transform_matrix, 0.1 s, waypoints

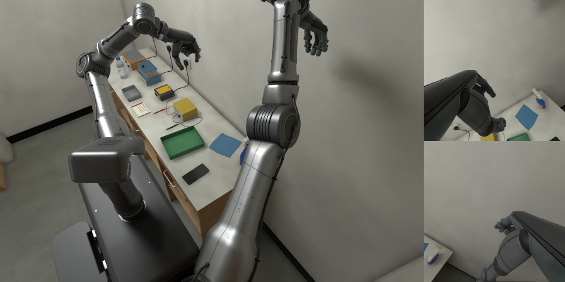R 700 121 1628, 0 0 -100, 100 0 0, 114, tips 18 -13 147, 25 124 148, 5 125 149, -15 125 145, -33 123 122. L 500 487 1502, 12 -4 -99, -99 0 -12, 35, tips 18 -19 148, 18 -92 149, 7 -52 89, -12 -48 79, -26 -47 71. Camera 76 -340 2038, 35 57 -74, 83 -56 -3
right matrix: 0.000 1.000 -0.001 0.700 1.000 0.000 -0.002 0.121 -0.002 -0.001 -1.000 1.628; gripper: 0.114; thumb: 0.018 -0.013 0.147; index: 0.025 0.124 0.148; middle: 0.005 0.125 0.149; ring: -0.015 0.125 0.145; little: -0.033 0.123 0.122
left matrix: -0.002 -0.993 0.119 0.500 -0.999 -0.002 -0.038 0.487 0.038 -0.119 -0.992 1.502; gripper: 0.035; thumb: 0.018 -0.019 0.148; index: 0.018 -0.092 0.149; middle: 0.007 -0.052 0.089; ring: -0.012 -0.048 0.079; little: -0.026 -0.047 0.071

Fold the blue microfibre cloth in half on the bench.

right matrix: -0.001 1.000 -0.001 0.700 1.000 0.001 -0.001 0.122 -0.001 -0.001 -1.000 1.628
left matrix: 0.023 -0.990 0.142 0.578 -0.998 -0.030 -0.047 0.510 0.051 -0.141 -0.989 1.429; gripper: 0.036; middle: 0.007 -0.052 0.088; ring: -0.012 -0.048 0.078; little: -0.025 -0.047 0.071
